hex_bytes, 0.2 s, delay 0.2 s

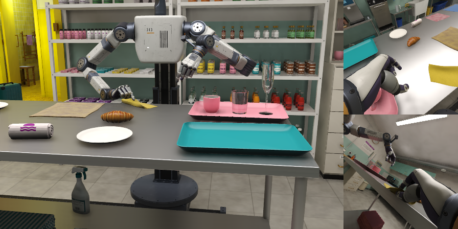R -213 369 1849, 59 47 -66, 32 -88 -35, 0, tips 14 37 125, 17 51 125, 7 44 67, -10 40 60, -21 40 55. L 38 236 1681, -40 91 14, 33 0 94, 32, tips 15 -14 124, 15 -79 125, 6 -44 74, -10 -40 66, -22 -39 60. Base. Camera 1288, 0 24 97, 100 1 0

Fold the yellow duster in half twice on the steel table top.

7FB8597FE8B6802804FFF80181A7F38037F37F480080D7F48028087EE7FC8067EF800800800800800800A88800800800800800800800800800800800800800800800800800800
